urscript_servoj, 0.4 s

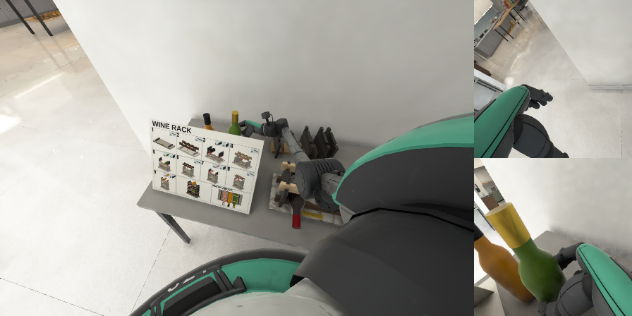R joints 32 17 16 41 74 -59 -24, 595 -296 97, 13 82 -56, 99 -16 0, 51, tips 13 13 124, 23 78 125, 6 79 125, -10 40 61, -21 40 55. L joints 71 49 -16 97 57 -114 17, 485 355 566, 0 0 -100, -100 0 0, 96, tips 15 12 123, 21 -106 124, 4 -106 125, -13 -107 122, -28 -104 102. Torso joints 365. Base. Head -27 50. Camera 81 -35 657, 55 -29 -78, -45 -89 1
servoj([0.5605, 0.2999, 0.2857, 0.7157, 1.2831, -1.0361, -0.4218]) # right
rq_move(119) # right
set_thumb([0.013, 0.013, 0.124]) # right
set_index([0.023, 0.078, 0.125]) # right
set_middle([0.006, 0.079, 0.125]) # right
set_ring([-0.010, 0.040, 0.061]) # right
set_little([-0.021, 0.040, 0.055]) # right
servoj([1.2360, 0.8607, -0.2738, 1.6947, 0.9875, -1.9903, 0.2994]) # left
rq_move(0) # left
set_thumb([0.015, 0.012, 0.123]) # left
set_index([0.021, -0.106, 0.124]) # left
set_middle([0.004, -0.106, 0.125]) # left
set_ring([-0.013, -0.107, 0.122]) # left
set_little([-0.028, -0.104, 0.102]) # left
set_torso([0.365])
set_base([0.000, 0.000, 0.0000])
set_head([-0.4699, 0.8727])

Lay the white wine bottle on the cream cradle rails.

servoj([0.5136, 0.3058, 0.2771, 0.8549, 1.2616, -1.0614, -0.3156]) # right
rq_move(158) # right
set_thumb([0.018, 0.049, 0.115]) # right
set_index([0.022, 0.060, 0.122]) # right
set_middle([0.006, 0.061, 0.120]) # right
set_ring([-0.010, 0.041, 0.057]) # right
set_little([-0.021, 0.041, 0.053]) # right
servoj([1.2335, 0.8625, -0.2713, 1.6974, 0.9892, -1.9905, 0.2998]) # left
set_head([-0.4678, 0.8720])
